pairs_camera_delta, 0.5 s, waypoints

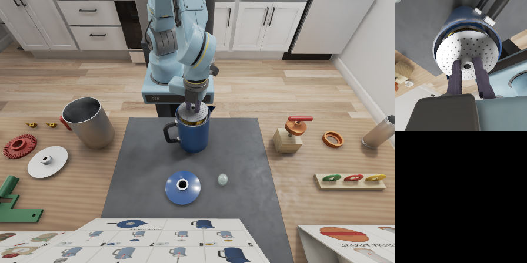R -5 -73 605, -1 62 79, -92 -31 23, 19. Camera 615, 1 -61 -79

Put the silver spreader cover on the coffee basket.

position x=+1 y=+7 z=+10 grip=-19
